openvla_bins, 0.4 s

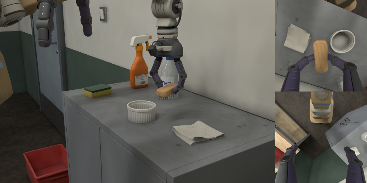R -108 -95 465, 0 96 28, 23 -27 93, 126, tips 0 -74 146, 0 74 147. L 92 -10 880, 4 96 28, -81 -13 57, 31, tips 0 24 146, 0 -23 146. Camera 349, 0 -96 -28

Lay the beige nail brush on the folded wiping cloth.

128 128 128 128 128 128 255 128 128 128 128 128 128 160 159 72 127 100 119 33 128 128 128 128 128 128
